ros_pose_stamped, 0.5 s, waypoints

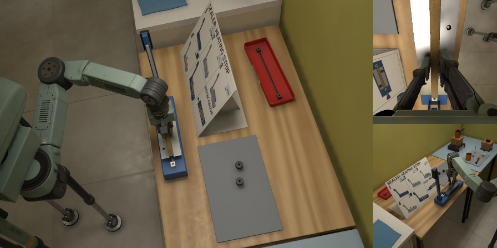R 525 304 99, 0 0 -100, -93 -37 0, 15. Base. Camera 883 -335 1351, -20 46 -86, 97 21 -12
pose: {position: {x: 0.5247, y: 0.3036, z: 0.0993}, orientation: {x: 0.828, y: -0.560, z: 0.000, w: 0.002}}
gripper: {position: 0.0152}
base: {forward: 0.0000, left: 0.0000, turn_left: 0.000}

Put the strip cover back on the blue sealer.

pose: {position: {x: 0.5256, y: 0.3034, z: 0.0947}, orientation: {x: 0.828, y: -0.560, z: 0.000, w: 0.002}}
gripper: {position: 0.0000}
